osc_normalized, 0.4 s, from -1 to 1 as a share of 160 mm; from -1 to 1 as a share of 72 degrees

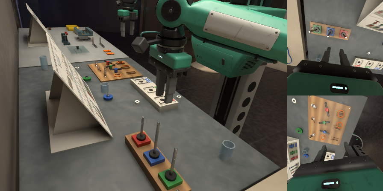R 411 -381 217, 0 1 -100, -92 -40 0, 60. L 605 284 207, -1 0 -100, 0 -100 0, 31. Base. Camera 888 659 453, -45 -76 -48, -88 47 7

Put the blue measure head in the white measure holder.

[-0.036, -0.206, -0.178, 0.000, -0.002, -0.072, -0.09, 0.167, 0.161, -0.124, 0.000, 0.000, 0.000, 0.44, 0.000, 0.000, 0.000]
